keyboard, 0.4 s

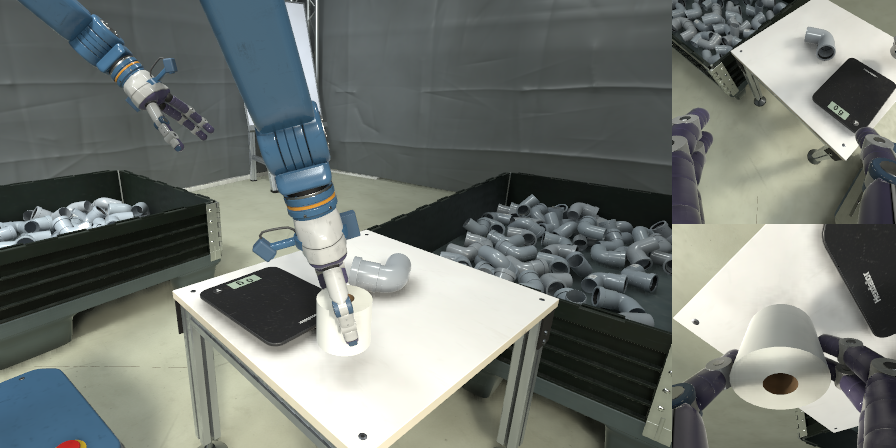R 15 290 484, 26 96 5, -15 -1 99, 64, tips 0 -45 146, 12 37 147, -12 36 146. L -286 116 852, 68 73 0, -5 5 -100, 126, tips 0 75 145, 12 -74 147, -12 -74 147. Camera 776, 1 33 95, 100 -2 0

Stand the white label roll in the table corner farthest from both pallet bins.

R> d18 f35 s24 e2 x15
